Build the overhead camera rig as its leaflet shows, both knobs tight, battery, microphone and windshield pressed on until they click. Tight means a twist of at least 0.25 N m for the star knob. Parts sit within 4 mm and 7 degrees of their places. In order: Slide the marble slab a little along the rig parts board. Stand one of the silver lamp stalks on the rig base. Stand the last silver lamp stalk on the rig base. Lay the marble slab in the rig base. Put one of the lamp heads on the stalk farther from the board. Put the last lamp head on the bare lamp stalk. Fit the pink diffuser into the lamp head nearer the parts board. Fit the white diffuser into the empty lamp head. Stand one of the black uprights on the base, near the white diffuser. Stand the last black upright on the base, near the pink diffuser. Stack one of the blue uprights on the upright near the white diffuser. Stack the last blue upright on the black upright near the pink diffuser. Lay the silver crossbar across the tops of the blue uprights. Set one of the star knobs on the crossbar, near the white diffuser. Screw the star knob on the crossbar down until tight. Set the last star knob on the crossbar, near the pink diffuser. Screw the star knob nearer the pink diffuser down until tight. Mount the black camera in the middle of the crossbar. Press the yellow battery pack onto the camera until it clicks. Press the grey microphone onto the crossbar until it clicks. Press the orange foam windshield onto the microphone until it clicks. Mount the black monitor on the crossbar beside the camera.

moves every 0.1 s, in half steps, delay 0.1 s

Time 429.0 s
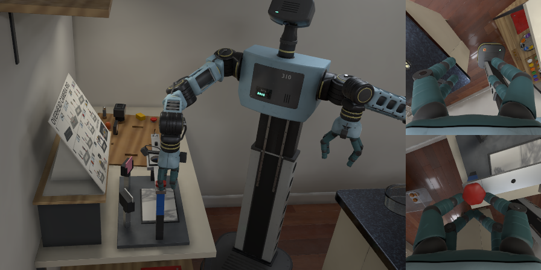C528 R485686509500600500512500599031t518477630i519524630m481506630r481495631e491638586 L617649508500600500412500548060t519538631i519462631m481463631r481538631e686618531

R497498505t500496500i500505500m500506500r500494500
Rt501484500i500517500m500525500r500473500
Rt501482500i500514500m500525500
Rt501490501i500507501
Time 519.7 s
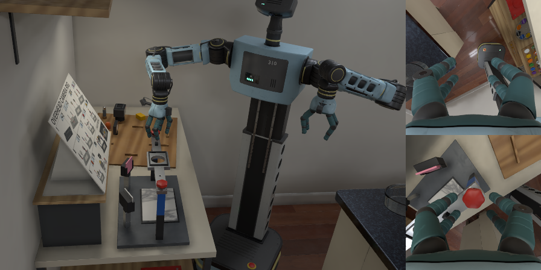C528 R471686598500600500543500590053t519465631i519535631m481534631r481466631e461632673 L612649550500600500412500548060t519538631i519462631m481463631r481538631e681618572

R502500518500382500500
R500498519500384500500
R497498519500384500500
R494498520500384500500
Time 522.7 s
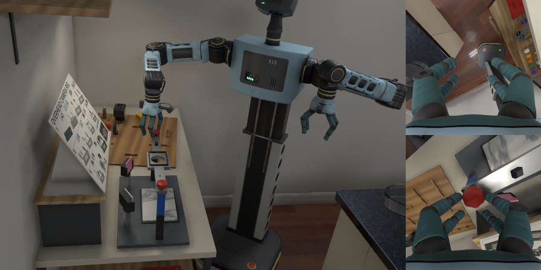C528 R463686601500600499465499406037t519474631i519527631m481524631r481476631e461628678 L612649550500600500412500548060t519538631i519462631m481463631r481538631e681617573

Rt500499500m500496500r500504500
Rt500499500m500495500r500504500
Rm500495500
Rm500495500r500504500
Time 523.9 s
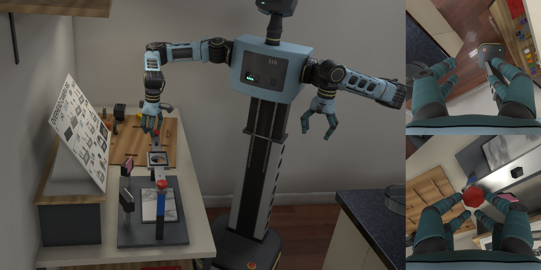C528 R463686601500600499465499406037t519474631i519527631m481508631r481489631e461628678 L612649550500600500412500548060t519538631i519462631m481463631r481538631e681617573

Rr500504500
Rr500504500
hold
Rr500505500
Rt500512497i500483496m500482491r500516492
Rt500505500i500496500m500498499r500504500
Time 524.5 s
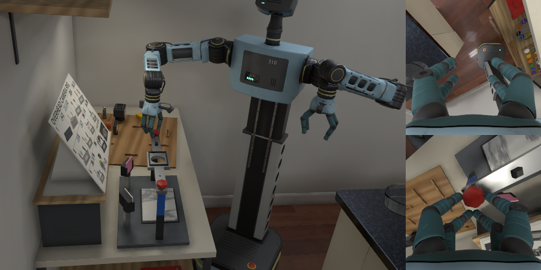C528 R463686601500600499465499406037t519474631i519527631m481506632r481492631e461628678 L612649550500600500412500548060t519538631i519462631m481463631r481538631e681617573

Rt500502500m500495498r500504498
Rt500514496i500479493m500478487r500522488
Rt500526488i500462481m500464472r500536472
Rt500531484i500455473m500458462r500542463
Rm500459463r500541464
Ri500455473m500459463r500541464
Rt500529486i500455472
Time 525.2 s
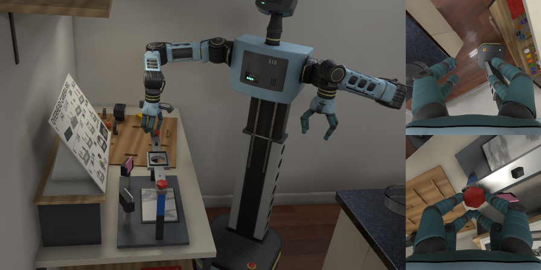C528 R463686601500600499465499406029t519478630i519524631m481504631r481495631e461628678 L611649550500600500412500548060t519538631i519462631m481463631r481538631e681617573

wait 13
R502498504500512500500
R504498505500526500500
R505498508500540500500
R506498509500546500500
R506498509500548500500
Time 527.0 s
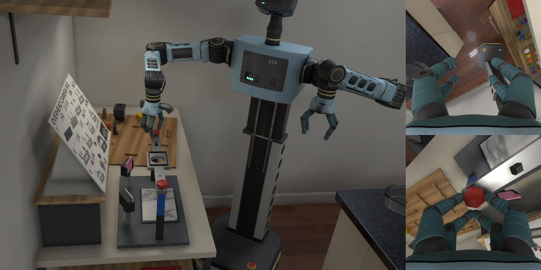C528 R463686601500600499455499411029t518478630i519524631m481504631r481495631e461628678 L611649550500600500412500548060t519538631i519462631m481463631r481538631e681617573

R506498509501550498500
R507498507501550498500
R507498507500552500500
R507498507500550500500
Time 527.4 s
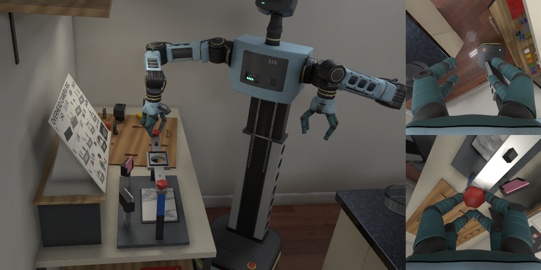C528 R464686602500600500434500425029t518478630i519524631m481504631r481495631e461628679 L612649550500600500412500548060t519538631i519462631m481463631r481538631e681617573

R507498507500550500500
R507498507500550500500
R508498505500550500500
R508498505500550500500
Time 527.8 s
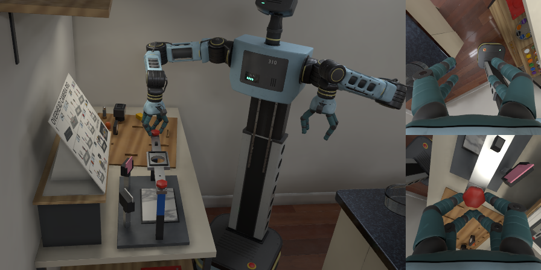C528 R465686603499600500413499451029t518478630i519524631m481504631r481495631e461628680 L612649550500600500412500548060t519538631i519462631m481463631r481538631e681617573

R508498505498550499500
R509498504498550499500
R509498504500552500500
R509498504500550500500
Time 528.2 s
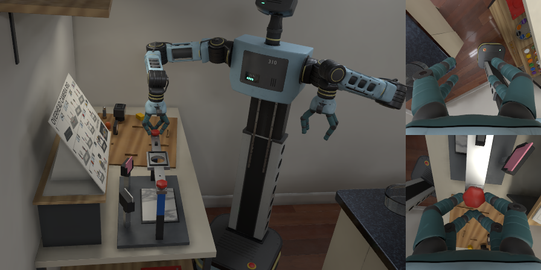C528 R466686604499600500402499478029t518478630i519524631m481504631r481495631e461628680 L612649550500600500412500548060t519538631i519462631m481463631r481538631e681617573

R509498504500550500500
R509498504500550500500
R509498501500550500500
R509498501500550500500
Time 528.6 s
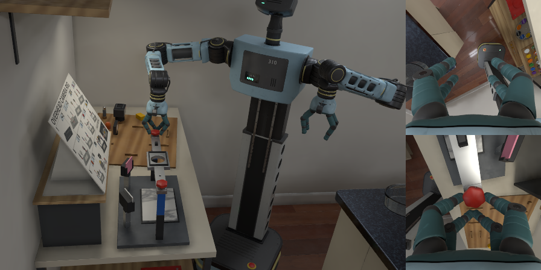C528 R468686604499600500400499508029t518478630i519524631m481504631r481495631e461629680 L612649550500600500412500548060t519538631i519462631m481463631r481538631e681617573

R509498501498550499500
R507498500498550499500e498496496
R507498500498552499500
R508498498500552500500
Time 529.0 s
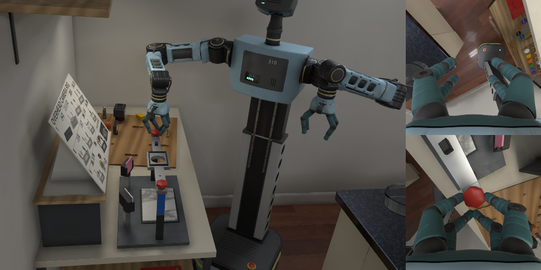C528 R469686603499600500407500537029t519478630i519524631m481504631r481495631e461629680 L612649550500600500412500548060t519538631i519462631m481463631r481538631e681618573

R508498498500550500500
R508498498500550500500
R508498498500550500500
R507498497500550500500
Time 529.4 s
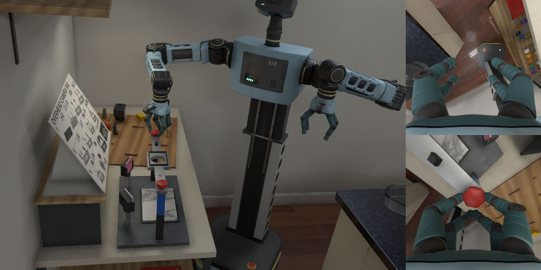C528 R470686603499600500422499562029t519478630i519524631m481504631r481495631e461629679 L611649550500600500412500548060t519538631i519462631m481463631r481538631e681618572

R507498497500550500500
R507498497497550501500
R505496496497550501500t500528487i500455471
R505496496500550500500
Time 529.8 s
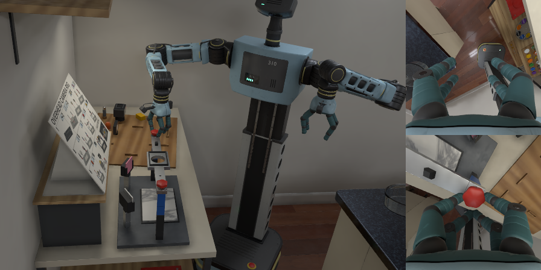C528 R471686602499600500444499583029t519478630i519524631m481504631r481495631e461630678 L612649550500600500412500548060t519538631i519462631m481463631r481538631e681618572

R505496496500550500500
R503498495500552500500
R503498495499552502500
R503498495499550502500
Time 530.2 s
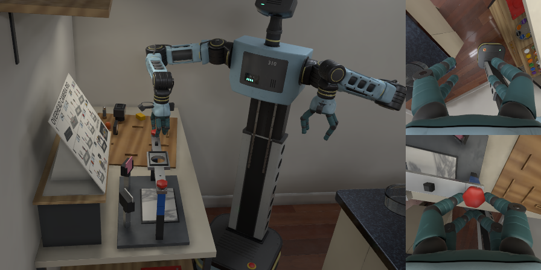C528 R472686601499600501470499595029t518478630i519524631m481504631r481495631e461630676 L611649550500600500412500548060t519538631i519462631m481463631r481538631e681618572

R503496495500550500500
R502496497500550500500
R501498496500550500500
R501498496499550502500
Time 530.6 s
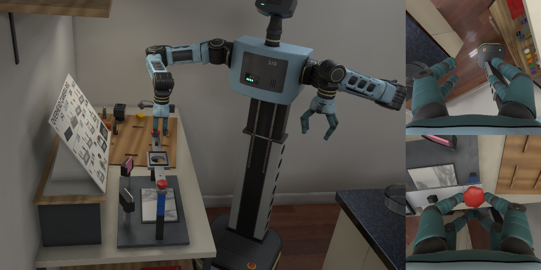C528 R472686599500600501500499600029t518478630i519524631m481504631r481495631e461631675 L611649550500600500412500548060t519538631i519462631m481463631r481538631e681618572

R501498496499550502500
R499498494499550502500
R499498494500550500500
R498496496498552499500
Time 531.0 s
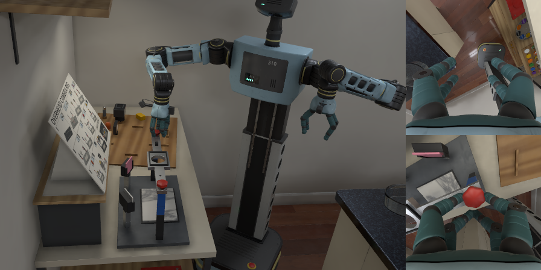C528 R472686598499600501528499596029t518478630i519524631m481504631r481495631e461632674 L612649550500600500412500548060t519538631i519462631m481463631r481538631e681618572

R498496496498552499500
R498498496499550502500e500496493
R498498496499550502500
R498496496499550502500
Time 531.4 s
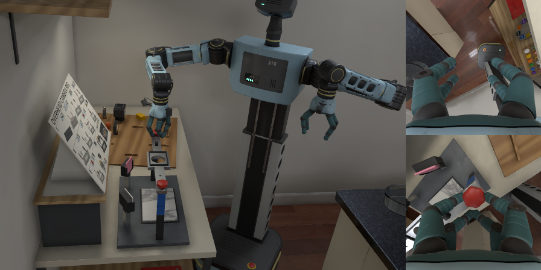C528 R471686597500600500556500583029t518478630i519524631m481504631r481495631e461632673 L611649550500600500412500548060t519538631i519462631m481463631r481538631e681618572

R497496498500550500500
R495496497500550500500
R495496497500550500500
R494496498500552500500
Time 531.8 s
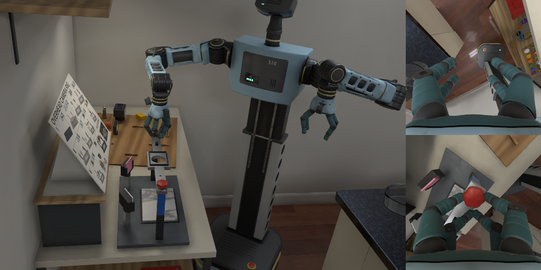C528 R470686596500600501577500563029t518478630i519524631m481504631r481495631e461632672 L611649550500600500412500548060t519538631i519462631m481463631r481538631e681618572

R494498498500550500500
R494498498500550500500
R494496498499550502500
R493496500499550502500
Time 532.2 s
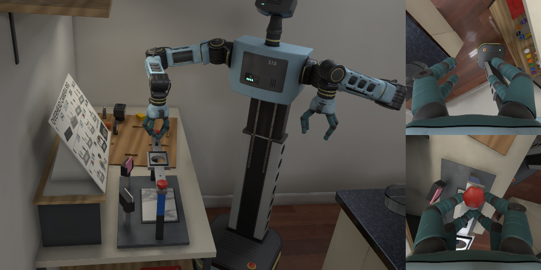C528 R469686595500600501593499538029t518478630i519524631m481504631r481495631e461632671 L611649550500600500412500548060t519538631i519462631m481463631r481538631e681618572

R494496501500550500500
R494496501500550500500
R493498503500550500500
R493498503500550500500
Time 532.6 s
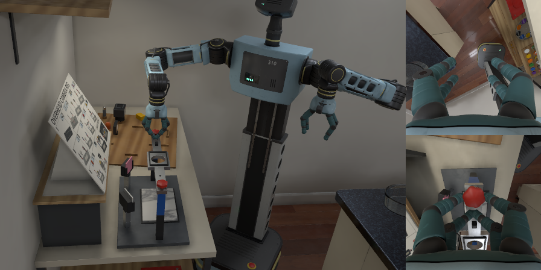C528 R468686595500600500600500509029t518478630i519524631m481504631r481495631e462633671 L611649550500600500412500548060t519538631i519462631m481463631r481538631e681618572

R493496503500552500500
R495496504502552501500
R495496504502550501500i499455470
R495496504500550500500
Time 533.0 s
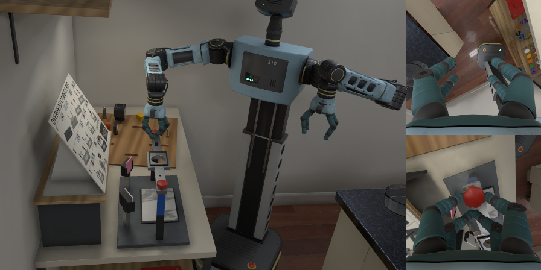C528 R466686595500600500598500479029t518478630i519524631m481504631r481495631e462633671 L611649550500600500412500548060t519538631i519462631m481463631r481538631e681618572

R494496506500550500500
R494496506499546502500
R497496505500540500500
R498496503500526500500
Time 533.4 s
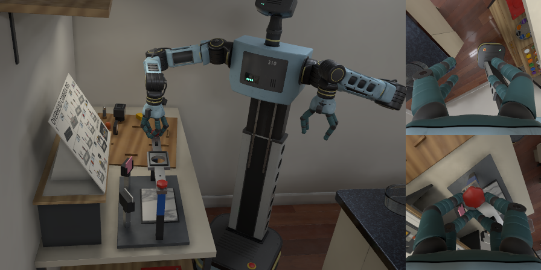C528 R465686595500600500588500452029t518478630i519524631m481504631r481495631e462633672 L611649550500600500412500548060t519538631i519462631m481463631r481538631e681618572

R501498503500514500500
hold
hold
hold
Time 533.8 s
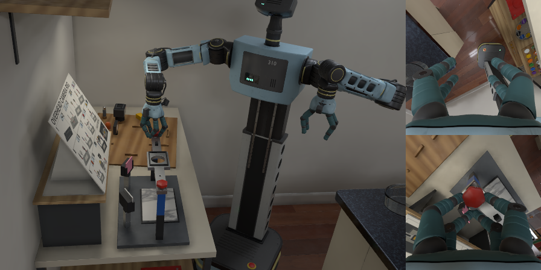C528 R465686595500600500582500442029t518478630i519524630m481504631r481495631e462633672 L611649550500600500412500548060t519538631i519462631m481463631r481538631e681618572

hold
R502496501
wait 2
R504496501t500515495i499474489m500475485r500524485
Rt500501500i500501500m500501500r500501500
Rt500498500i500502500m500502500r500498500
R502496501t500497500i500504500m500504500r500496500
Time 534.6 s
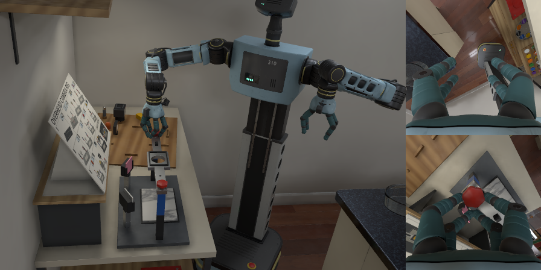C528 R465686595500600500582500443031t518477630i519524631m481505631r481494631e462633672 L611649550500600500412500548060t519538631i519462631m481463631r481538631e681618572

Rt500490500i500510500m500514499r500485499
Rt500483500i500516500m500527499r500474500
Ri500510500
Rt500496500i500502500
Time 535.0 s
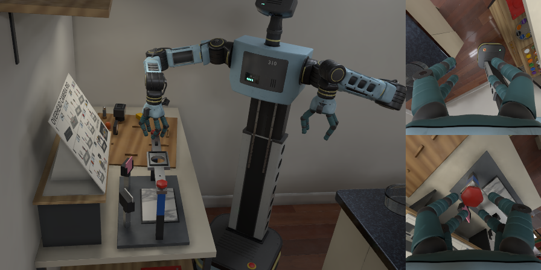C528 R465686595500600500582500442050t518467631i519533631m481517631r481482631e462633672 L612649550500600500412500548060t519538631i519462631m481463631r481538631e681618572

Rt500505500i500496500
Ri500496500m500503500
hold
hold
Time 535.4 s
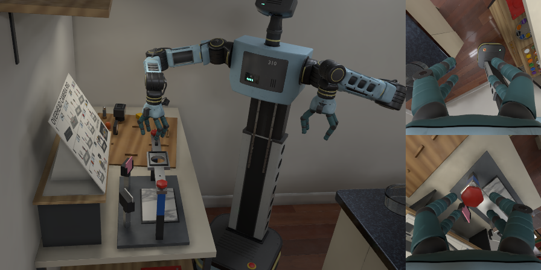C528 R465686595500600500582500442053t518466631i519534631m481534631r481467631e462633672 L612649550500600500412500548060t519538631i519462631m481463631r481538631e681618572

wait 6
R501500503
hold
hold
R502500501500488500500
R503500502500474500500
R507500500500454500500
R510500499500438500500
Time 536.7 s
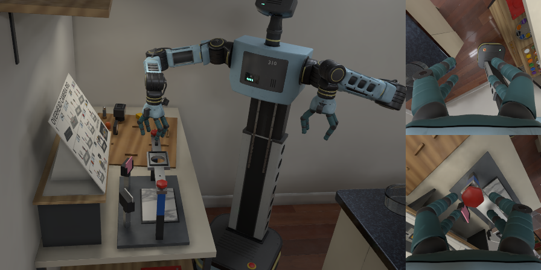C528 R465686595500600500585500447052t518466631i519534631m481534631r481466631e462633672 L612649550500600500412500548060t519538631i519462631m481463631r481538631e681618572

R513500499500420500500
R514500500500408500500e500492493
R516498501500400500500
R515498503500398500500
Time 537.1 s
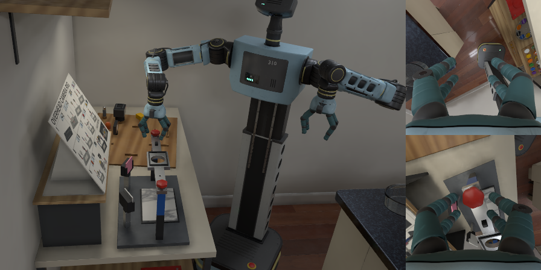C528 R467686595500600500599500487052t518466631i519534631m481534631r481466631e462633671 L612649550500600500412500548060t519538631i519462631m481463631r481538631e681618572

R516498505500398500500
R514500507500400500500
R513500509500406500500
R511500509500416500500
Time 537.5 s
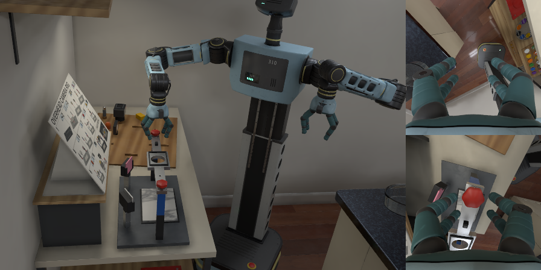C528 R469686595500600501589500545052t518466631i519534631m481534631r481466631e462632672 L612649550500600500412500548060t519538631i519462631m481463631r481538631e681618573

R509498508500432500500
R506498506500450500500
R504500505500472500500
R502500504
